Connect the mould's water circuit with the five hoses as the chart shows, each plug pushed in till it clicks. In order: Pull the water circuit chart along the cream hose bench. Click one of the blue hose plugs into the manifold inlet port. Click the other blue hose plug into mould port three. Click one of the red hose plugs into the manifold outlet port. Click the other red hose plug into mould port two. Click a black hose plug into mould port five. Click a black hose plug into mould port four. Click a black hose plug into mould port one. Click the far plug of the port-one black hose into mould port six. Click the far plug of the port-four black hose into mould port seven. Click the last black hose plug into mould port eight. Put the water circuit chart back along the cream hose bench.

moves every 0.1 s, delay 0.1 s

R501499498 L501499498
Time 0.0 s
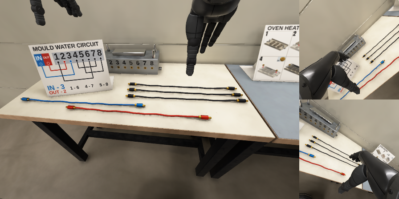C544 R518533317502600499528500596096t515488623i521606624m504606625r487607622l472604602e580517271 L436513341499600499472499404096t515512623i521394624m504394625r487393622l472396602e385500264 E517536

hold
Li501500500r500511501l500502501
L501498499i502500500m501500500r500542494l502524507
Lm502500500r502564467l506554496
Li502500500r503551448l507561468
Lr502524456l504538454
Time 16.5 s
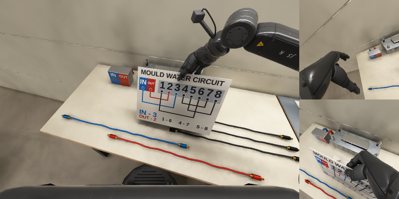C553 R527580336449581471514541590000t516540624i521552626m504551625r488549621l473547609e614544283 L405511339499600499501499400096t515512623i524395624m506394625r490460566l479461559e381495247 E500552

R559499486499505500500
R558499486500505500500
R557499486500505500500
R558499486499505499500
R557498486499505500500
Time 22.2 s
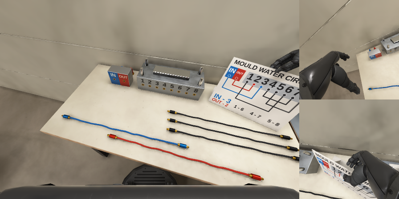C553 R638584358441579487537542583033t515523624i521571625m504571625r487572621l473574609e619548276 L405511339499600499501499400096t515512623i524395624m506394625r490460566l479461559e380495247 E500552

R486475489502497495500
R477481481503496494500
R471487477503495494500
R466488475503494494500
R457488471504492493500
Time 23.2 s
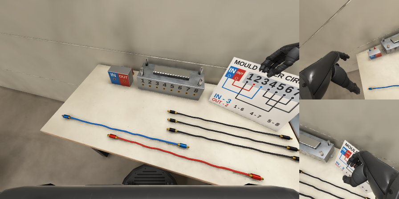C553 R604574338466593487527523594039t515520624i521574625m504574625r487575622l473576609e630549248 L405511339499600499501499400096t515512623i524395624m506394625r490460566l479461559e381495248 E500552

R441511485505491491500
R441512485505491492500
R441512484505491492500e498496511 Le500500501
R443512484504492491500e496494518
R442511484504491491500e494493526
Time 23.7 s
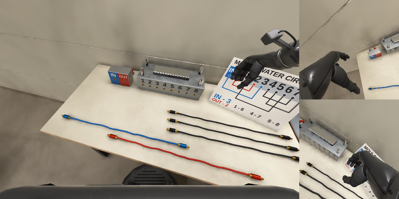C553 R576580330483598492515511598039t515520624i521574625m504574625r487575622l473576609e630549248 L405511339499600499501499400096t515512623i524395624m506394625r490460566l479461559e381495247 E500552

R443512484504491491500
R442512484505491491500
R447511486504492492500
R457508489503494494500
R472505493502496496500
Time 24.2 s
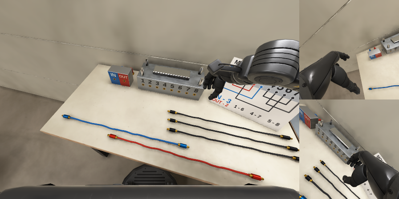C553 R549586323499600498501502600039t515520624i521574625m504574625r487575622l473576609e625546266 L405511339499600499501499400096t515512623i524395624m506394625r490460566l479461559e381495247 E500552

R487502496501498498500
hold
hold
hold
hold
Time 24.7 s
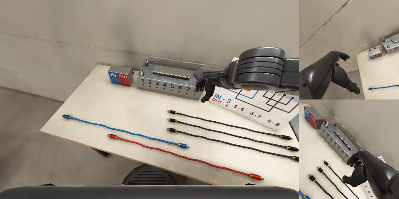C553 R543587321502600500499500600039t515520624i521574625m504574625r487575622l473576609e621545274 L405511339499600499501499400096t515512623i524395624m506394625r490460566l479461559e381495247 E500552

hold
R500500501
R499500502
hold
hold
hold
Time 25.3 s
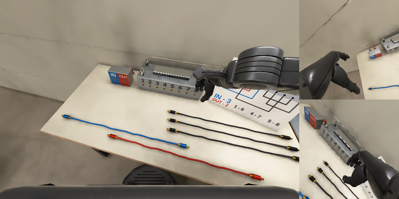C553 R543587322502600499499501600039t515520624i521574625m504574625r487575622l473576609e620545274 L405511339499600499501499400096t515512623i524395624m506394625r490460566l479461559e381495247 E500552

Rt500499500i500501500
Rt500494501i500507501m500504500r500497499
Rt500483502i501517502m501513502r501483490l502489498
Rt500474500i502526500m502524501r502468471l505470486
Rt500475498i502524498m502527500r502470454l506463464
Rm502519498r502483460l504476456
Rr501496478l501493470
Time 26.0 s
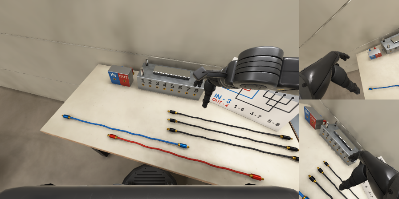C553 R543587322502600499499501600095t515492624i523603625m506601627r489540583l479541584e620545274 L405511339499600499501499400096t515512623i524395624m506394625r490460566l479461559e381495247 E500552

Rl500500488
Rr500501495l501500495
Rl500500496
L500500500500500501500
L500503501500499502500
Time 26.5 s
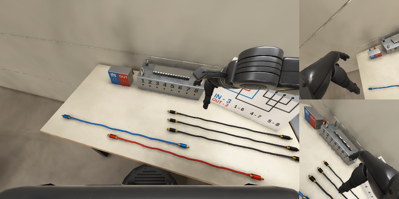C553 R543587322502600500499501600096t515488623i523604625m506606625r490540567l479539560e620545274 L405511339499600499501499400096t515512623i524395624m506394625r490460566l479461559e381495247 E500552

L500506502500499504500
L499509502500499506500
L499511503500498508500
L498514504501498511500
L498517504501498512500
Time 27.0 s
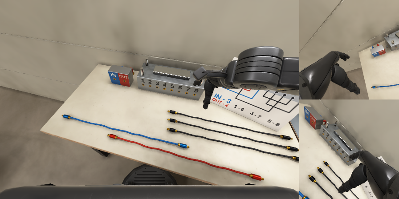C553 R543587322502600500499501600096t515488623i523604625m506606625r490540567l478539560e620545274 L404516340489599499503500400096t515512623i524395624m506394625r490460566l479461559e382494247 E500552

L497520503501499514500
L497522503501499516500
L497523502502500517500e507492497
L497525502502502518500e508492496
L497526501503504519500e508492496
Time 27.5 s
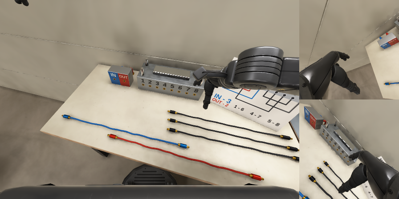C553 R543588322502600500499501600096t515488623i523604625m506606625r490540567l478539560e620545274 L401527342463593501504503400096t515512623i524395624m506394625r490460566l479461559e384492247 E500552

L498527500503505520500e508493496
L498525499505508520500e507493494
L498521499507510518500e505494491
L499511501510513515500e502496487
L499498505514515511500e498500482
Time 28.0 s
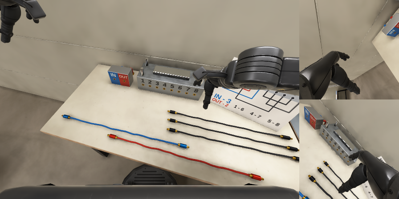C553 R543588322502600500499501600096t515488623i523604625m506606625r490540567l478539560e620545274 L398538343436575515489511401096t515512623i524395624m506394625r490460566l479461559e388488244 E500552

L499484509518517507500e492504477
L497471510521519504500e487510473
L494460509522521502500e481516469
L488455505522522502500e476524466
L482459499521522502500e473531466
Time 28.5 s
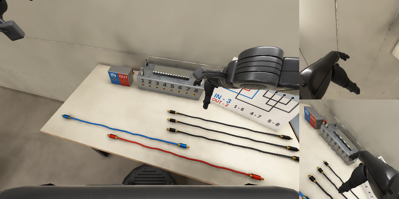C553 R543587322502600499499501600096t515488623i523604625m506606625r490540567l478539560e620545274 L397525349441556558457539418096t515512623i524395624m506394625r490460566l479461559e383491232 E500552

L479472494518522503500e470539469
L480493490512522505500e471544475
L483514489507523506500e472547481
L491532489502523507500
L501545489499524508500
